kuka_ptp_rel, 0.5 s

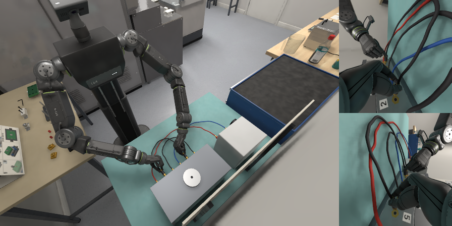R joints 43 20 -70 69 52 -20 -62, 609 -9 64, 71 0 -71, 0 100 0, 0, tips 12 30 105, 13 46 106, 6 38 55, -9 36 49, -18 34 44. L joints 37 34 -58 71 88 -24 -103, 611 148 63, 70 0 -71, 1 100 0, 0, tips 13 -33 105, 13 -49 105, 6 -38 54, -8 -35 49, -18 -34 44. Torso joints 899. Base. Camera 893 -95 921, -52 33 -79, 60 80 -6

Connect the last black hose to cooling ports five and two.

R: PTP_REL {A1 4.12, A2 -2.25, A3 -4.22, A4 -7.05, A5 11.88, A6 3.01, A7 -7.39}
R: GRIP(0.3)
L: PTP_REL {A1 1.27, A2 -3.43, A3 2.26, A4 -6.60, A5 4.36, A6 -2.34, A7 -7.15}
